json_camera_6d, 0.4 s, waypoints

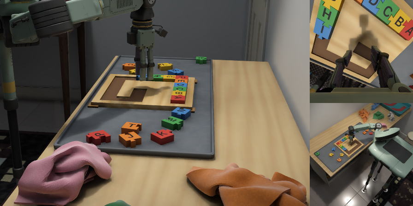R -41 -100 1552, -1 94 35, 42 32 -85, 54. Base. Camera 517, 1 -94 -34
{"arm": {"position": [-0.041, -0.100, 1.552], "rotation": [0.906, -0.140, 0.400, 0.424, 0.316, -0.849], "gripper": 0.054}, "base": [0.000, 0.000, 0.000]}

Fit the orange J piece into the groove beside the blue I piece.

{"arm": {"position": [-0.049, -0.056, 1.437], "rotation": [0.562, -0.274, 0.781, 0.827, 0.204, -0.524], "gripper": 0.054}, "base": [0.000, 0.000, 0.000]}
